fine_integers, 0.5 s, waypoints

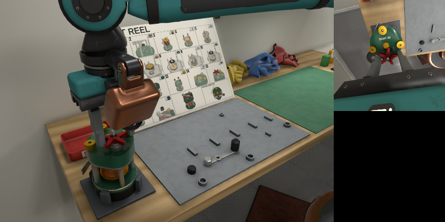R 781 332 151, 0 0 -100, -61 -79 0, 46. Camera 579 667 409, 26 -83 -49, -96 -29 -2
78147,33249,15127,29698,-10140,2,4574

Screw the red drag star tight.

77978,33616,15107,19068,-24958,-10,3883
